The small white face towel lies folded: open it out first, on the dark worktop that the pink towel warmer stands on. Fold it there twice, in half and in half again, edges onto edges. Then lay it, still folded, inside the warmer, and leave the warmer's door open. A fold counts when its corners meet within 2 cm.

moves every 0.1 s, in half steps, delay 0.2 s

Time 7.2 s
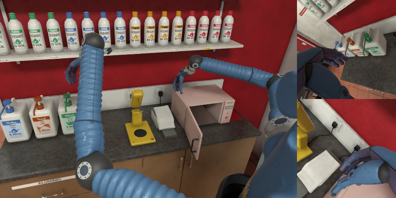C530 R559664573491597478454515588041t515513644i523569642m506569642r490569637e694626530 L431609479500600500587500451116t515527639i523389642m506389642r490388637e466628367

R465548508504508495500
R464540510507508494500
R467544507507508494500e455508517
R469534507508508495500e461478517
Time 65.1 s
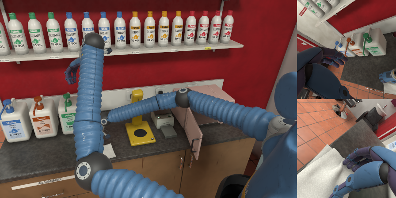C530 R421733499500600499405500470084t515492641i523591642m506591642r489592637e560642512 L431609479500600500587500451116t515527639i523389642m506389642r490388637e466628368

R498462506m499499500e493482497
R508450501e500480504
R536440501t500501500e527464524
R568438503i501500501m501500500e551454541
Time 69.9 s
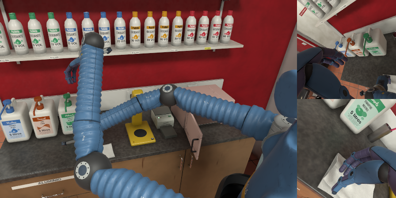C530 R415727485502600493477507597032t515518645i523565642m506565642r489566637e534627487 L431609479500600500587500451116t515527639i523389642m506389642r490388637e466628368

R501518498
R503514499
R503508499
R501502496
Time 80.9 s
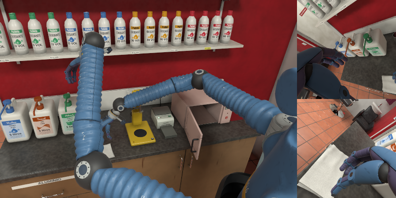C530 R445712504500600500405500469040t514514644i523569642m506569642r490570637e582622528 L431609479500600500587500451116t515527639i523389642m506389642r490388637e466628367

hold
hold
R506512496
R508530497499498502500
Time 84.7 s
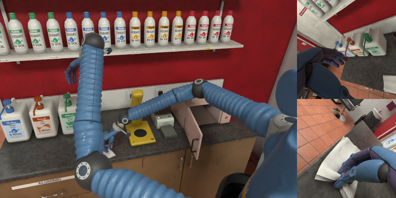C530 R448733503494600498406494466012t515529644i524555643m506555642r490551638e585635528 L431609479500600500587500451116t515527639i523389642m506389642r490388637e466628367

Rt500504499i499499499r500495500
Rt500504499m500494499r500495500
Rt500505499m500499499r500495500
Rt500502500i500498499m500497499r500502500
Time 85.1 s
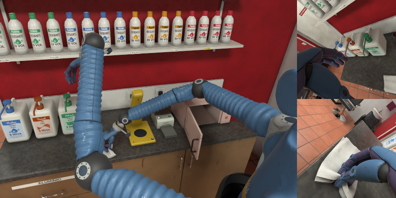C530 R448733503495600498406494466007t515532644i523554642m506552643r490545638e585635528 L431609479500600500587500451116t515527639i523389642m506389642r490388637e466628367

Rt501506500i499495499m499496499
Rt501510500i499493498m499495498r500503499
Rt501512500m499494498
R501504498m500495498
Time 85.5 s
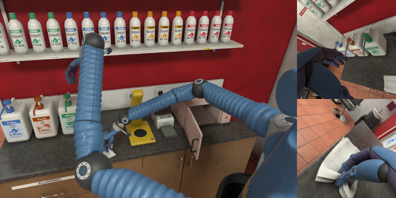C530 R448733503495600498406494466005t515533644i523553642m506552643r490547637e585635528 L431609479500600500587500451116t515527639i523389642m506389642r490388637e466628367

Rt501511499
R499504497
R497504497i499494498
hold
R498504495
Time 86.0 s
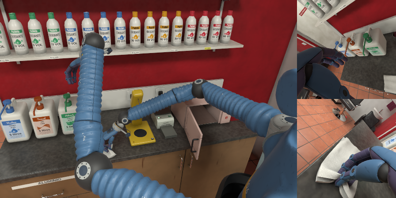C530 R448733503495600498406495466004t515533644i523552642m506552642r490547637e584636528 L431609479500600500587500451116t515527639i523389642m506389642r490388637e466628367

R498502495
R498502495
R496502494
hold
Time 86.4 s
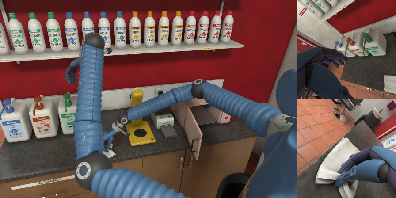C530 R447733503495600498406495466004t515532644i523552642m506551642r490547637e584636528 L431609479500600500587500451116t515527639i523389642m506389642r490388637e466628367

R496502494
hold
R496502494
hold
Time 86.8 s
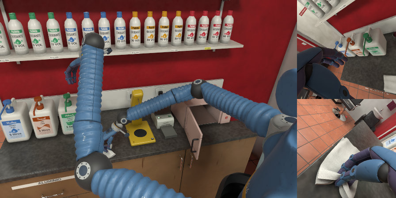C530 R446733503495600498406495466004t515532644i523552642m506551642r490547637e583636527 L431609479500600500587500451116t515527639i523389642m506389642r490388637e466628367

R498502495
R498502495
hold
hold
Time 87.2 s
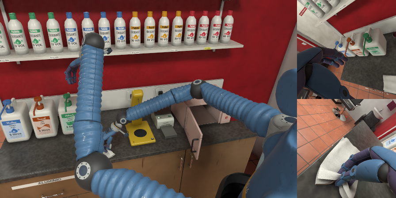C530 R446733503495600498406495466004t515532644i523552642m506551642r490547637e582636527 L431609479500600500587500451116t515527639i523389642m506389642r490388637e466628367

hold
R498498495
R494492493
R487480490e484496492
R481470488
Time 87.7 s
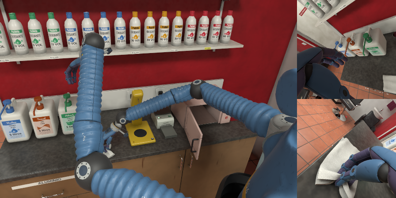C530 R445733502495600498406495466004t515532644i523552642m506551643r490547637e581636527 L431609479500600500587500451116t515527639i523389642m506389642r490388637e466628367

R479462488
R481460488m500495498
R487470490
R491480495
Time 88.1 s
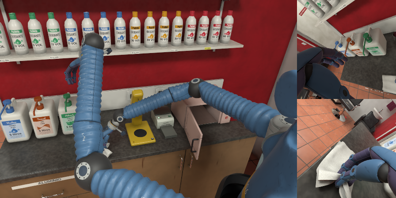C530 R440727501495600498406495466004t515533644i523552642m506551643r490547637e579633526 L431609479500600500587500451116t515527639i523389642m506389642r490388637e466628367

Rr500499500
hold
hold
hold
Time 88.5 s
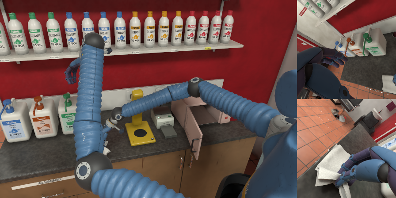C530 R439725500495600498406495466004t515533644i523552642m506551643r490546637e578632525 L431609479500600500587500451116t515527639i523389642m506389642r490388637e466628367

hold
hold
R500494496
hold
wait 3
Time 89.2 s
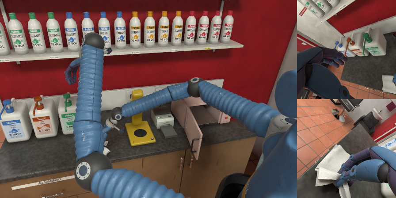C530 R439725500495600498406495466004t515533644i523552642m506551643r490546637e578632525 L431609479500600500587500451116t515527639i523389642m506389642r490388637e466628367

R492492493
R483488489501500498500
R466482482502500494500
R450478479504500491500e434498459
R439482476504500489500e420500447
R437490475504500489500
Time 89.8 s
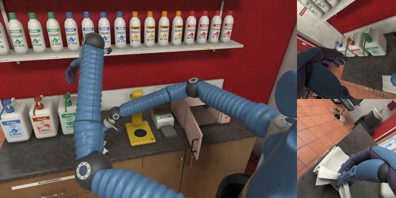C530 R434723498498600499406498466004t515533644i523552642m506551643r490546637e570631521 L431609479500600500587500451116t515527639i523389642m506389642r490388637e466628367

R442504477506500490500
R450512480505500491500
R461518485
R471520487503500499500
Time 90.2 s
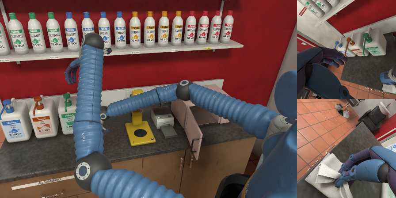C530 R422723494506600502406506466004t515533644i523552642m506551643r490546637e555633510 L431609479500600500587500451116t515527639i523389642m506389642r490388637e466628368

R480514490503500499500
R487508490
R493502495 L501496496
hold
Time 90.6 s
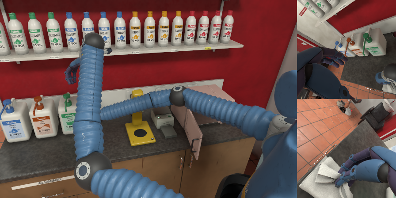C530 R416727492508600503406509466004t515533644i523552642m506551643r490546637e550636504 L431609479500600500587500451116t515527639i523389642m506389642r490388637e466628368

hold
hold
hold
R503496497500498500500
R506496496500496500500
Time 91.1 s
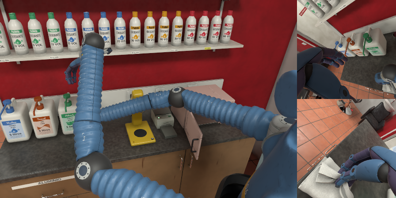C530 R415727492508600503406509466004t515533644i523552642m506551643r490546637e549637504 L431609479500600500587500451116t515527639i523389642m506389642r490388637e466628368

R508496495500494500500
R509496493500492500500
R509496493500494500500
R508496495500496500500
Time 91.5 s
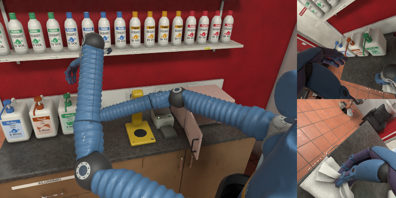C530 R416727491508600503408509462004t515533644i523552642m506551643r490546637e550637505 L431609479500600500587500451116t515527639i523389642m506389642r490388637e466628368

R505496498500496500500e491508490
hold
hold
R501496496
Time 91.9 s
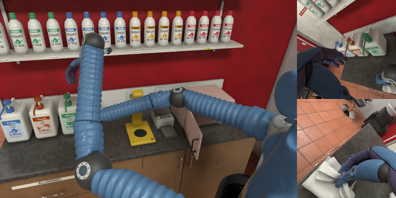C530 R417728491508600504409508459004t515533644i523552642m506551643r490546637e551637505 L431609479500600500587500451116t515527639i523389642m506389642r490388637e466628368

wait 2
Rt500509499i499497498m500498498r500503501
Rt500496501i500506500m500507500r500512501
Rt500483500i500516500m500515499r500521501
Rt500478500i500518500m500519500r500523500
Rt500481499i500514500m500515500r500515499
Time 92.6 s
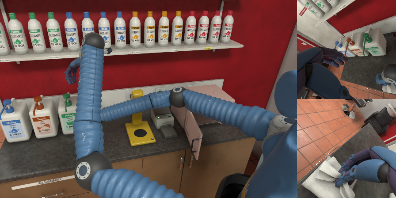C530 R417728491508600504409508459015t515528645i523558642m506558642r489557638e551637505 L431609479500600500587500451116t515527639i523389642m506389642r490388637e466628368

Rt500491500m500507500r500507499
Rt500497500
Rr500501500
hold
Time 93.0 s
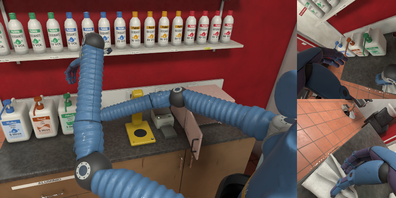C530 R417728491508600504409508459046t515511644i523572642m506572642r489572637e551637505 L431609479500600500587500451116t515527639i523389642m506389642r490388637e466628368

R503496497
R503498497
hold
R500496496
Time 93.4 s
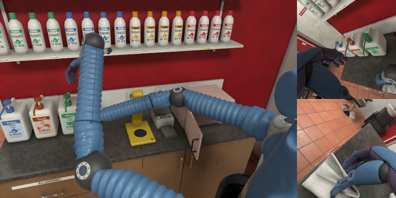C530 R417728491508600504409508459046t515511644i523572642m506572642r489572637e551637505 L431609479500600500587500451116t515527639i523389642m506389642r490388637e466628368

R498494495
R494490493
R488484491
R485480490
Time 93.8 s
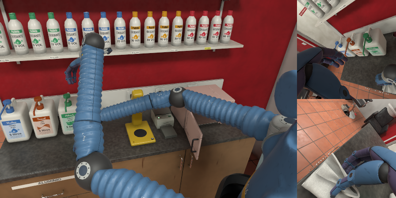C530 R417728491508600504409509459046t515511644i523572642m506572642r489572637e550637504 L431609479500600500587500451116t515527639i523389642m506389642r490388637e466628368

R483478489
R484474492
R486468492
R491458495501502498500
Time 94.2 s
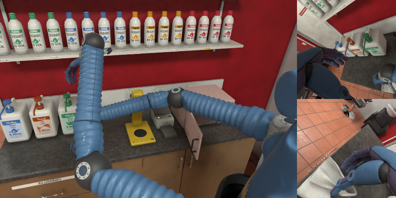C530 R413724490508600503409508459046t515511644i523572642m506572642r489572637e548637502 L431609479500600500587500451116t515527639i523389642m506389642r490388637e466628368

R497444497501504496500
R502442501504506495500e487468489
R507456503505510493500e487470489
R507472503502508494500e485488488
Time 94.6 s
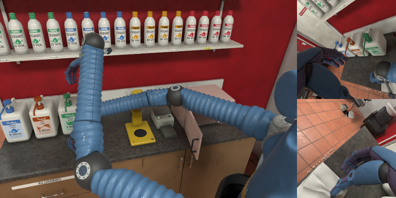C530 R412715490510599504408511462046t515511644i523572642m506572642r489573637e547630501 L431609479500600500587500451116t515527639i523389642m506389642r490388637e466628368

R504486500
hold
hold
hold
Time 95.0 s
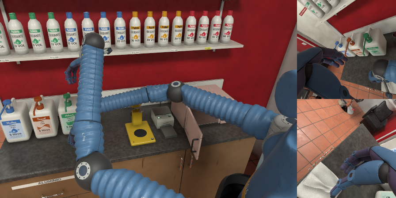C530 R413711490513599505407514465046t515511644i523572642m506572642r489573637e546627501 L431609479500600500587500451116t515527639i523389642m506389642r490388637e466628368

R516502498t500501500i500498500m500498500r500499500
R534510500i500499500m499500500r500497500
R560522506t500505501i500497500m500499500
R575530510t500502500m500498500e549504545
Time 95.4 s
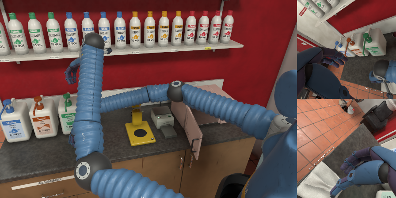C530 R416713491513599505407514465045t515511644i523571642m506571642r489571637e549627504 L431609479500600500587500451116t515527639i523389642m506389642r490388637e466628368

R574540509t500502500m500499500
R558546505t500505500i500497499m500498499
R530546499t500501500i500499500m499500500
R506542496501500498500t500499499i500501500m500499500 L498496493
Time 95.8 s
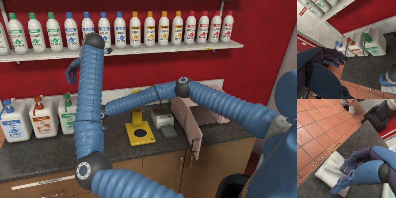C530 R430721493512599505407513465039t515515645i523569642m506569642r489570637e560627514 L431609479500600500587500451116t515527639i523389642m506389642r490388637e466628368

R485526490t500497500m500500501
R473508487i500501500
R470496484e461518468
R470494484e462514466 L503496497
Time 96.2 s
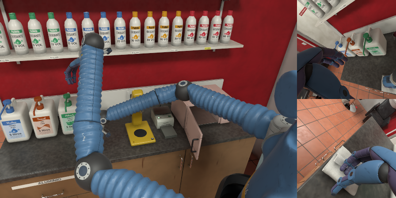C530 R428728492513599505407514465040t515514644i523569642m506569642r489570637e559631512 L431609479500600500587500451116t515527639i523389642m506389642r490388637e466628367

R467490485
R465490484
R465486484
R465482484
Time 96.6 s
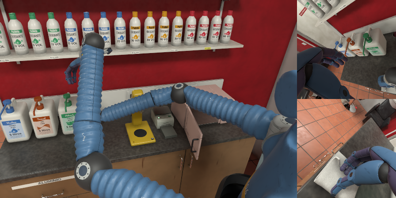C530 R421727489513599505407514465040t515514645i523569642m506569642r489570637e551633505 L431609479500600500587500451116t515527639i523389642m506389642r490388637e466628368

R466474487 L501496496
R471464493
R480448501
R490440509e486484486
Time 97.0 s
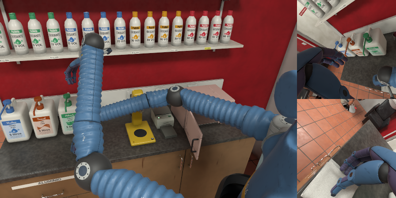C530 R413723487513599505407514465040t515514645i523569642m506569642r489570637e545633500 L431609479500600500587500451116t515527639i523389642m506389642r490388637e466628368

R499446513e492482493
R503458508
R505476504
R503488499
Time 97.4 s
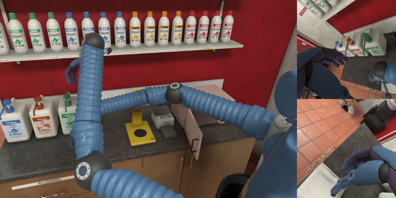C530 R412713490513599505407514465040t515514645i523569642m506569642r489570637e546628500 L431609479500600500587500451116t515527639i523389642m506389642r490388637e466628368

hold
hold
hold
R498510495501500498500
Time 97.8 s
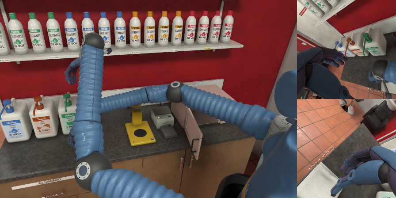C530 R412712490513599505407514465040t515514645i523569642m506569642r489570637e546627501 L431609479500600500587500451116t515527639i523389642m506389642r490388637e466628368

R494530493501500496500
R487558489503502493500
R483574489504502491500e445560431
R484572487504500491500
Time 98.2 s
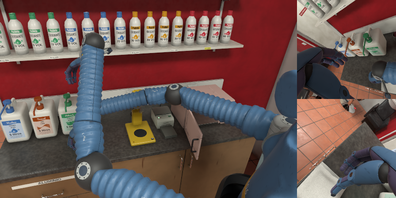C530 R411718489516599506408517466040t515514645i523569642m506569642r489570637e542632497 L431609479500600500587500451116t515527639i523389642m506389642r490388637e466628368

R490554492505500493500
R498534495
R501520496
R503510497
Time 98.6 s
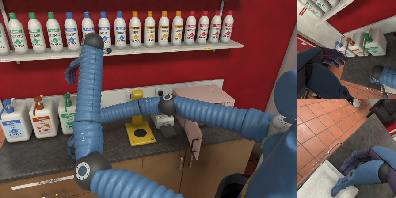C530 R408732488521597508409523466040t515514645i523569642m506569642r489570637e536640487 L431609479500600500587500451116t515527639i523389642m506389642r490388637e466628368

R503506497
Rt500501500
hold
hold
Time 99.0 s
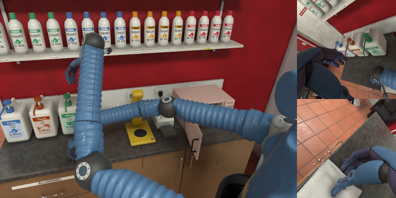C530 R408733488521597508409523466041t514513644i523569642m506569642r489570637e535642486 L431609479500600500587500451116t515527639i523389642m506389642r490388637e466628368

Rt500503500i500498501m500496500r500497500
Rt500505500i500496501m500495500r500495500
Rm500495500
Rt501505500i500495500m500495500r500495500
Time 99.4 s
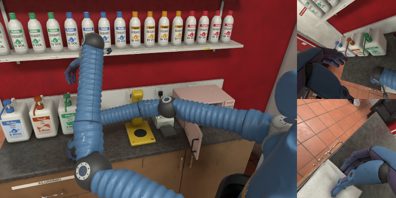C530 R408733488521597508409523466038t514513644i523566642m506566642r489567637e535642486 L431609479500600500587500451116t515527639i523389642m506389642r490388637e466628368

Rt501505500i500495500m500495500r500495500
Rt501500500i500495500m500495500
Ri500495500m500495500r500495500
Ri500495500m500495500r500495500
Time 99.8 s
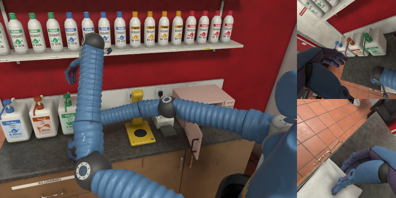C530 R408733488521597508409523467029t515516644i523560642m506559642r489561637e535642486 L431609479500600500587500451116t515527639i523389642m506389642r490388637e466628368

Ri500495500m500495500
Ri500494500m500495500r500495500
Ri500494500m500494500r500495500
Ri500494500m500494500r500495500
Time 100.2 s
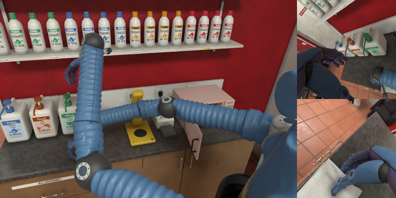C530 R408733488521597508409523466025t515514644i523554643m506554642r489556637e535642486 L431609479500600500587500451116t515527639i523389642m506389642r490388637e466628368

Ri500494499m500494499r500495500
Ri500494499m500494499r500495500
Ri500494499m500494499r500495500
Ri500495500m500495500r500495500
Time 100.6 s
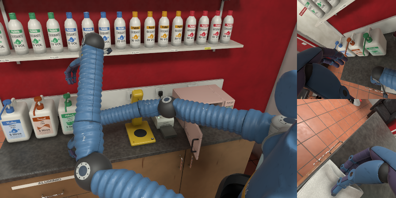C530 R408733488521597508409523466018t515514644i523547642m506547642r489549637e535642486 L431609479500600500587500451116t515527639i523389642m506389642r490388637e466628368

Rt500501500i500499500m500499500r500495500
Rt500506501i499498499m500499499r500496500
Rt500511501i498496498m500498498
Rt501513501i498495497m500497498
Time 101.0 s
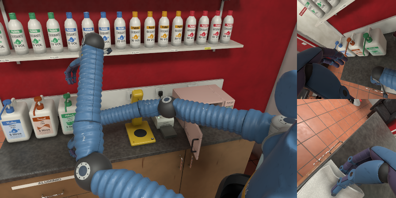C530 R408733488521597508409523466015t515514644i523544642m506544642r489543637e535642486 L431609479500600500587500451116t515527639i523389642m506389642r490388637e466628368

R505500498i499496498
hold
R507502498t501511501
R507502498i499496498m500497499
